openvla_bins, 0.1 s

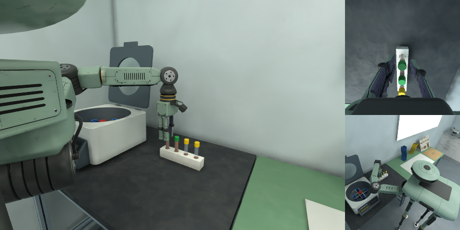R -22 83 731, -2 96 27, 54 -22 81, 38. Base. Camera 385, 2 -96 -27

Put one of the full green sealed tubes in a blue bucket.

128 128 128 128 128 128 0 128 128 128
